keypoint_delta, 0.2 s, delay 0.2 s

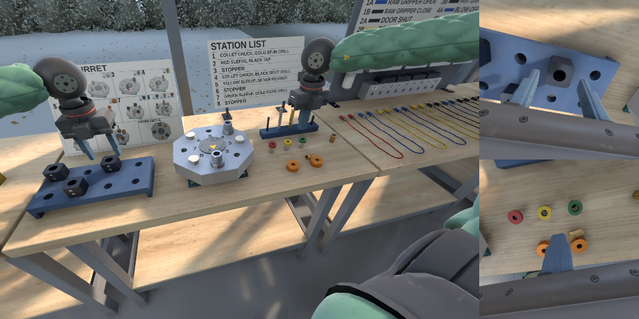R 208 341 568, 0 100 0, 94 0 33, 0. L -388 357 440, 0 100 0, 96 0 26, 58. Base. Camera 459, 0 65 76, 100 0 0

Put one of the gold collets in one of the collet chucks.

R514516490463500484537500514 L500500500 B500500500
